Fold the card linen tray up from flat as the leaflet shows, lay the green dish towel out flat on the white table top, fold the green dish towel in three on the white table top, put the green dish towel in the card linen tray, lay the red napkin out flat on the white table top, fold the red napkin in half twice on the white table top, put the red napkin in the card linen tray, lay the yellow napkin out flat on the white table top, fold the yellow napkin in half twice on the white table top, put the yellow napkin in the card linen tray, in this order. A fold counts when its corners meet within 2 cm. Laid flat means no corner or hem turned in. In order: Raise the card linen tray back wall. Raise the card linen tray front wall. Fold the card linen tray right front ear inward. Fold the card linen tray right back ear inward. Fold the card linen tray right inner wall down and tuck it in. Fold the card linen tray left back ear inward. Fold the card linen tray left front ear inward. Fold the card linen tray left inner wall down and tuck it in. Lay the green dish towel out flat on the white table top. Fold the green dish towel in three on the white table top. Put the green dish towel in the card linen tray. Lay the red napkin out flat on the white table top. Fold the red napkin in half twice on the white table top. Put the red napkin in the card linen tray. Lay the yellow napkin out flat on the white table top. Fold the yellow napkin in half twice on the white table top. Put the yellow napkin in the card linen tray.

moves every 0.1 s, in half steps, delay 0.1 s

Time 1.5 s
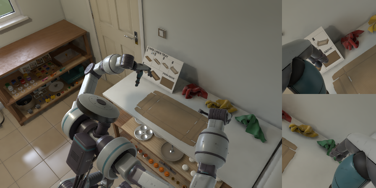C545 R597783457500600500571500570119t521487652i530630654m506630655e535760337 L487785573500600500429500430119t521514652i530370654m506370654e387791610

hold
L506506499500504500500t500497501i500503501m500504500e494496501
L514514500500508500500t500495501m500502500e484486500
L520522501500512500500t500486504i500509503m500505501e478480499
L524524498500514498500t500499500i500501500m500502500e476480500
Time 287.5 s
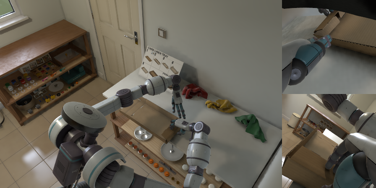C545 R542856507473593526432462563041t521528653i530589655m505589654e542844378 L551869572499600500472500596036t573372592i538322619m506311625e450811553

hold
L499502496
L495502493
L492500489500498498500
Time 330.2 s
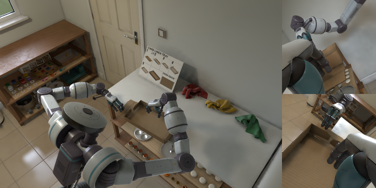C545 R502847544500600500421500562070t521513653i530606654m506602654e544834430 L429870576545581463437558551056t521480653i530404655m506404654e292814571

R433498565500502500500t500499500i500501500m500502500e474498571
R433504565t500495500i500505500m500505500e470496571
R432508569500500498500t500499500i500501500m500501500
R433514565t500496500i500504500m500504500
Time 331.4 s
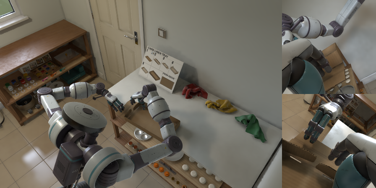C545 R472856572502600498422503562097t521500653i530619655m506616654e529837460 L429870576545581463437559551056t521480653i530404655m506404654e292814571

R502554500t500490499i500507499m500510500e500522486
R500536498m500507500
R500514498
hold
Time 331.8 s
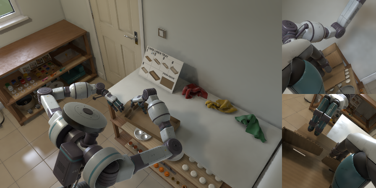C545 R473866572502600497422503562119t521487652i530630654m506629655e528841458 L429870576545581463437559551056t521480653i530404655m506404654e292814571

hold
hold
L500500500
L500498498
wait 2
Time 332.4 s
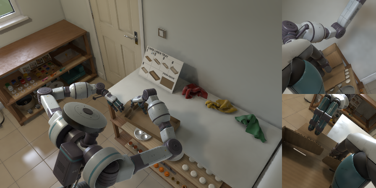C545 R473866572502600498422503562119t521486652i530630654m506630655e528841458 L429870575545581463437559551056t521480653i530404655m506404654e292814571

hold
R500504500
R500510500
R500516498
R502516498
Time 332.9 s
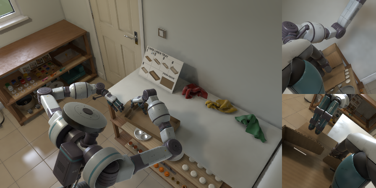C545 R473867572502600498422503562119t521486652i530630654m506630654e528842458 L429869575545581463437559551056t521480653i530404655m506404654e291814571

R502520498500500500500
R500526500
R500528500
R500530500496500499500
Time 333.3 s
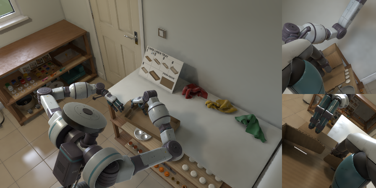C545 R473868572500600501422500563119t521486652i530630654m506630653e528844456 L429869575545581463437558551056t521480653i530404655m506404654e292814571

hold
Rm500500502
R500526500t501500500
hold
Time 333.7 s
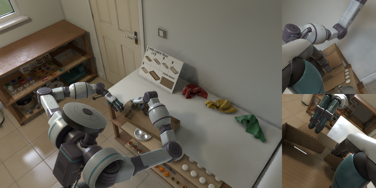C545 R473869572499600502422498563119t521486652i530630654m506630653e528845455 L429869575545581463437558551056t521480653i530404655m506404654e291814571

Rm500500502
Rm500499503
hold
R498528500491500493500
Rt501501500m499499502
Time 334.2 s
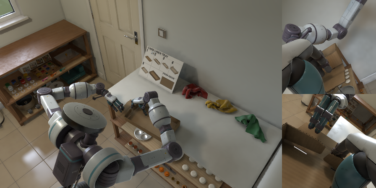C545 R473868572499600503422497563119t521486652i530630654m506630655e528845455 L429869575545581463437558551056t521480653i530404655m506404654e292814571

hold
Rm499500502 L504502499500500498500
R500528502 L509502495498500498500
L513504492498500498500
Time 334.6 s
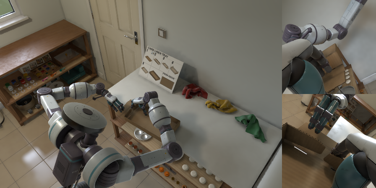C545 R473868572499600503422497563119t521486651i530630654m506630655e528845454 L429869575546581463437559551056t521480653i530404655m506404654e291814571

L513504494498500498500
Rt502502500 L513504494497500496500
L513502492
Rm499499501 L513496492498500498500
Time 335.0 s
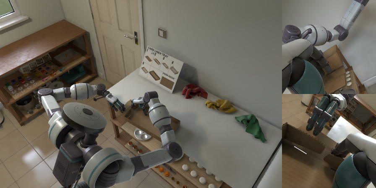C545 R473868572498600503422497563119t522486651i530630654m506630655e528845454 L432869572547579462439561550056t521480653i530404655m506404654e293816571

Rt501504501 L513490492
Rt501505502 L511484494
Rt501506502 L508482499
L505480503
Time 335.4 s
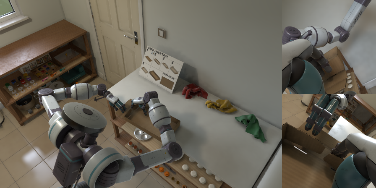C545 R473868572499600503422497563119t523487652i530630654m506630654e528845455 L434866570547579461439561550058t521482653i530404655m506404654e293817572

Rt500504500m498500501 L504478501500500502500t500497500
Rm498499501 L506476499503500504500
L510476498505500505500t500496500e501484504
Rt500504501 L512476496505500507500
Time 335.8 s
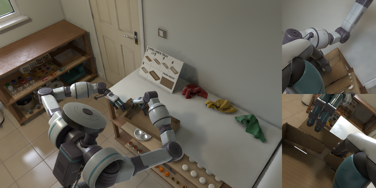C545 R473868572499600502422498563119t522489651i530630654m506631654e528845455 L435862570546580462438560551058t521483653i530404655m506404654e293815572

L514478496507500509500t500495499
L515482492507500509500
Rm499499502 L517486489507500509500t500494499
Rt499504501 L517490489508500511500
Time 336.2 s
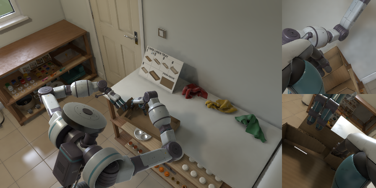C545 R473868572499600502422498563119t522489651i530630654m506631654e528845455 L437858568542584466434554553059t521483653i530404655m506404654e294814573

L517490489508500511500t500493500
L517492491507500509500
L515494494505500507500t501492500
L515496494505500505500
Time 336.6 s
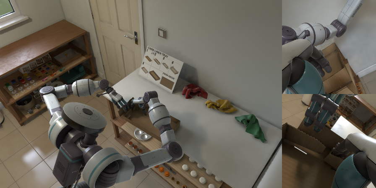C545 R473868572499600502422498563119t522489652i530630654m506631654e528845455 L440856566535589471431546556057t521482653i530404655m506404654e297814575

Rm499499502 L513498492505500505500t500493499
L509500495
hold
Rm498498502
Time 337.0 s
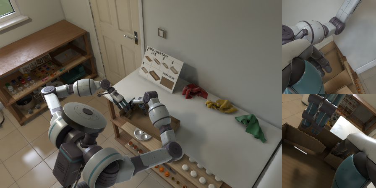C545 R473868572499600502422498563119t522489652i530630654m506631654e528845455 L442855564533591473430542557055t521479653i530404655m506404654e299815576

L503502504
hold
hold
Lt501496500
hold
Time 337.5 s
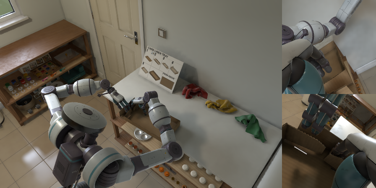C545 R473868572499600502422498563119t522489652i530630654m506630654e528845455 L442855564533591473430542557055t521479653i530404655m506404654e299815576

hold
Lt500496500
Rm499499502 Lt500497499
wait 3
Lt500496500
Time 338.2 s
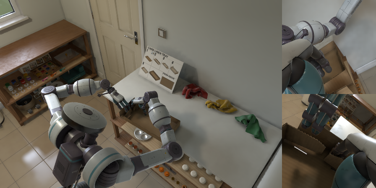C545 R473868572499600502422498563119t522490652i530630654m506630655e528845455 L442855564533591473430542557056t521480653i530404655m506404654e299815576

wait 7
Lt500496500
hold
Rm499498502
hold
hold
hold
hold
hold
Rt499502500
Rm499499501
hold
hold
hold
hold
Rt500502501
hold
hold
hold
Rt500502500
hold
Rt500503501m499499502
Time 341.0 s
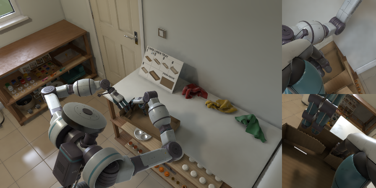C545 R473868572499600502422498563119t522490652i530630654m506630654e528845455 L442855564533591473430542557056t521480653i530404655m506404654e299815576

hold
hold
Rt500502500
hold
Lt500497500
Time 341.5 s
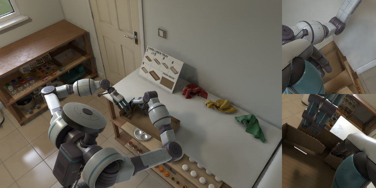C545 R473868572499600502422498563119t522490652i530630654m506630654e528845455 L442855564533591473430542557056t521480653i530404655m506404654e299815576

Re503484508
Re515460506
Re525440506
Re527432506
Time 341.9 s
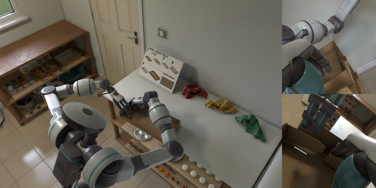C545 R473868572499600502422498563119t522490652i530630654m506630655e530842454 L442855564533591473430542557056t521481653i530404655m506404654e299815576

Re524430509
Re520428509
Re516426512
Re512426514
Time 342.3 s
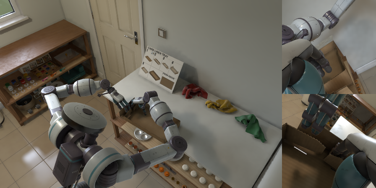C545 R473868572499600502422498563119t522491652i530630654m506630655e536828454 L442855564533591473430542557056t521481653i530404655m506404654e299815576

Re508428515
Re505430517 Lt500496500
Rm499500501
Re496476515
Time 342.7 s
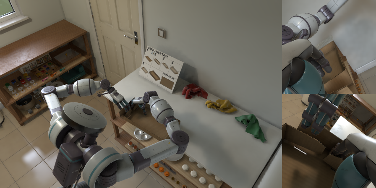C545 R473868572499600502422498563119t522491652i530630654m506630655e539814454 L442855564533591473430542557056t521480653i530404655m506404654e299815576

Rt501501500
hold
Rt501502501
Rm499500502
Lt500497499
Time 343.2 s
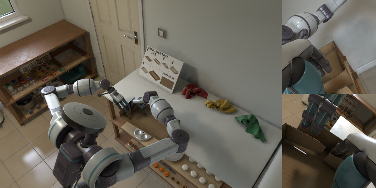C545 R473868572499600502422498563119t522491652i530630654m506630654e540812454 L442855564533591473430542557056t521480654i530404655m506404654e299815576

hold
Rm499501501
Rt500501500
Lt500497500
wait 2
Rm498501501
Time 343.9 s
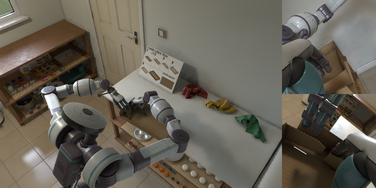C545 R473868572499600502422498563118t522491652i530630654m506630654e540812454 L442855564533591473430542557056t521480653i530404655m506404654e299816576

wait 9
Rt501500500
Rm498502502
hold
Rm498502501
hold
hold
hold
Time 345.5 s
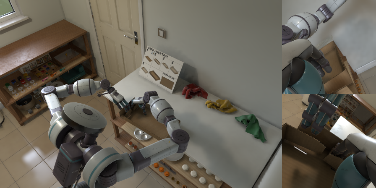C545 R473868572499600502422498563118t522491652i530630654m506630654e540812454 L442855564533591473430542557056t521480653i530404655m506404654e299815576

hold
R500524500496500501500 Lt500497500
R502520500501500506500
R504514499506500511500t501501500
R506508497511502517500m500501500
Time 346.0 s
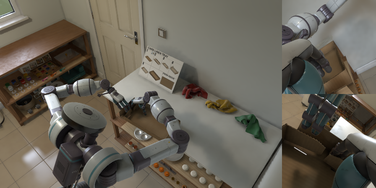C545 R472868572498600503422496562119t522490652i530630654m504632655e540813454 L442855565533591473430542557055t521480653i530404655m506404654e299815576

R507504495515502522500m501499499
R505500495520500525500m502498499 Lt500499500
R507498493523500529500
R507498493525500531500t501502500e505574443
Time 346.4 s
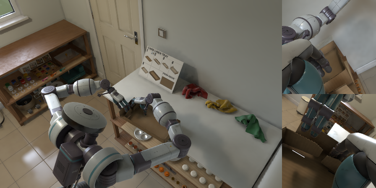C545 R473866572487599510423484562119t522490652i530630654m505631655e542819448 L442855565533591473430542557055t521480653i530404655m506404654e299815576

R511498492525500533500e501578441
R511500490525500533500t501503501
R511502490523500531500
R509504493523500529500 Lt500499500
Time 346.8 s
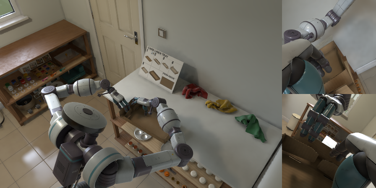C545 R475862570470592524428462558119t522489651i530630654m506630654e543830437 L442855565533591473430542557056t522480653i530404655m506404654e299815576

R507506495520500527500
R507508493518500526500
R505508493518500524500
R505510495515500522500
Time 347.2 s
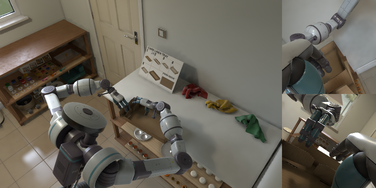C545 R477859569458584534435445553119t522491652i530630654m506630654e541841430 L442855565533591473430542557056t522480653i530404655m506404654e299815576

R502512498513500516500t501501500e481546485
Re487528492
hold
hold
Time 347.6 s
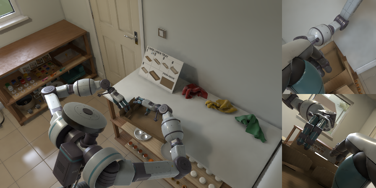C545 R478858568452578540439438549117t522492652i530630654m506630654e539846427 L442855564533591473430542557056t522481653i530404655m506404654e299815576

Rt502499500
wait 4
Lt499498500
hold
hold
hold
Lt500498500
hold
hold
hold
Rt502498499
hold
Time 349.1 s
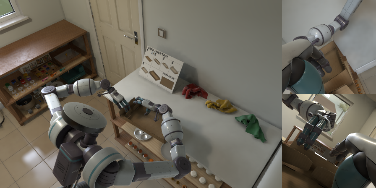C545 R478858568451578540439437549116t522493652i530630654m506630654e539847427 L442855565533591473430542557056t521481653i530404655m506404654e299815576

Rt502499500
Rt504498500
Rt503499500
hold
Lt500497500
Rt503498500
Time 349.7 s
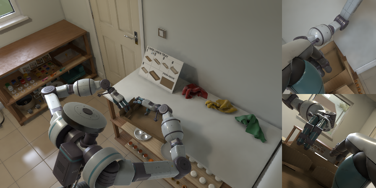C545 R478858568451578540439437549117t522492652i530630654m506630654e539847427 L442855565533591473430542557056t521481653i530404655m506404654e299815576

hold
hold
Rt504499500
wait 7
Lt500498499
hold
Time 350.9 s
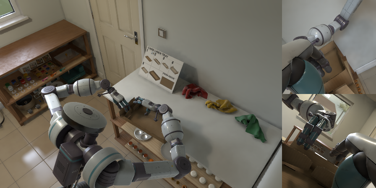C545 R478858568451578540439437549117t523492652i530630654m506630654e539847427 L442855565533591473430542557056t521480653i530404655m506404654e299815576

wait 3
Lt500499500
hold
Lt500499501
Lt500498501
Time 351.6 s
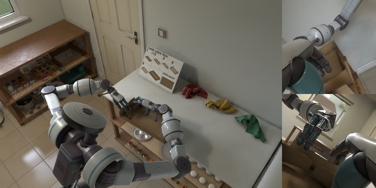C545 R478858568451578540439437549117t523492652i530630654m506630654e539847427 L442855565533591473430542557056t521480653i530404655m506404654e299815576

hold
hold
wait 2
L506496497500500502500
L509490495
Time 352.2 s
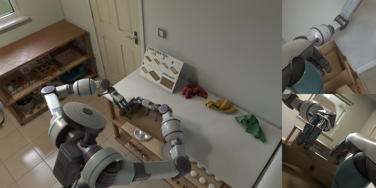C545 R478858568451578540439437549117t523492652i530630654m506630654e539847427 L442855565533591473430542557057t521481654i530404655m506404654e299815576

L513486492
L513486490502500502500t500497499
L515486490
L518486487503500504500t500496499
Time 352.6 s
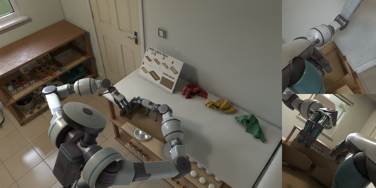C545 R478858568451578540439437549117t523492652i530630654m506630654e539847427 L444852563531592475429540558058t521482653i530404655m506404654e301816577

L520488485503500504500
L520488483503500504500t500495500
L522488483503500506500
R492514503 L524490482505500505500t501494500
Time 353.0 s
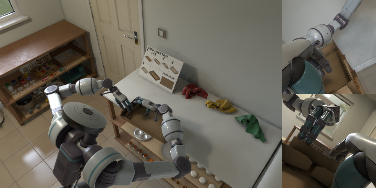C545 R478858568451578540439437549117t523492652i530630654m506630654e539847427 L448850560528593477428537559057t521482653i530404655m506404654e305817579

L527492480505500507500
L527496480505500507500e535502517
L529498479507500507500
L529500479507500507500
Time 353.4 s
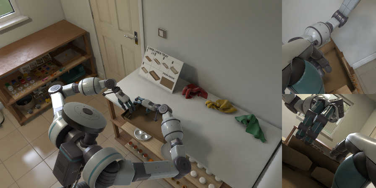C545 R478858568451578540439437549116t523493652i530630654m506630654e539847427 L453848556523595480426531560056t521480653i530404655m506404654e311818582

L529502477505500507500
L527506480505500505500
L526510482505500505500
L524512482505500505500t501497499
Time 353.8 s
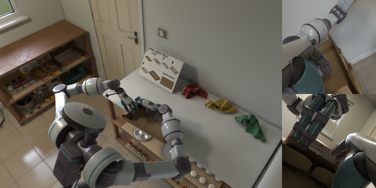C545 R478858568451578540439437549116t523493652i530630654m506630654e539847427 L458849551519597485425524561055t521479653i530404655m506404654e319820585

L524512484503500506500t501498499
L520512487503500504500
L519514489503500504500t501500500
L515514490505500503500
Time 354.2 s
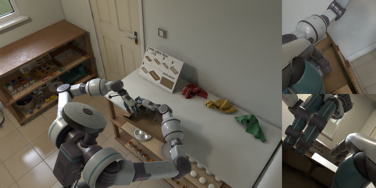C545 R478858568451578540439437549116t523493652i530630654m506630654e539847427 L462851548515598487424519562054t522478652i530404655m506404654e327822587

L515514490505500503500t500501501
L511514492t500501501
L507510495500500502500
Lt500499500
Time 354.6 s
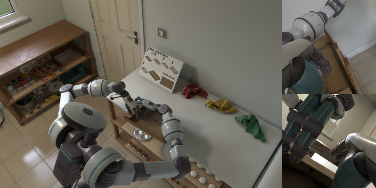C545 R478858568451578540439437549116t523493652i530630654m506630654e539847427 L465853546512599490423515562057t522481653i530404655m506404654e331823588

hold
hold
hold
hold
hold
Lt500498500
hold
hold
hold
hold
hold
Lt500499500
hold
hold
hold
hold
hold
hold
hold
hold
hold
Lt499500500
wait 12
Lt500501500
hold
hold
hold
hold
hold
hold
hold
hold
L498508502495500495500
L497512505493500491500
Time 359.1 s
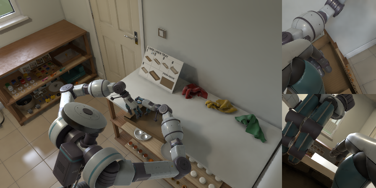C545 R478858568451578540439437549116t523493652i530630654m506630654e539847427 L465853546511599490423515563056t521480653i530404655m506404654e332823588

L495516505492498489500
L497516505492498489500
L497518505490500489500
L497516505490500489500e474504490
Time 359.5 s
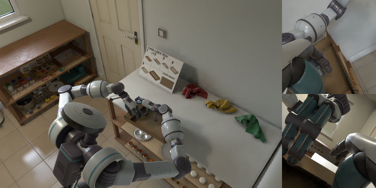C545 R478858568451578540439437549116t523493652i530630654m506630654e539847427 L464855546518597486424522561056t521481653i530404655m506404654e327825586

L497512505493500491500
L498508502
hold
hold
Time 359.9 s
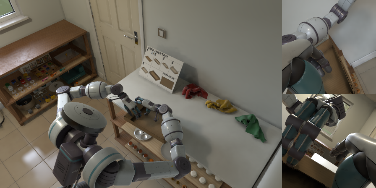C545 R478858568451578540439437548116t523493652i530630654m506630654e539847427 L464856546522596482426529560055t521479653i530404655m506404654e324825585

hold
Lt501503500
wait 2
Lt501504500
hold
Lt501504501
hold
Lt501505501
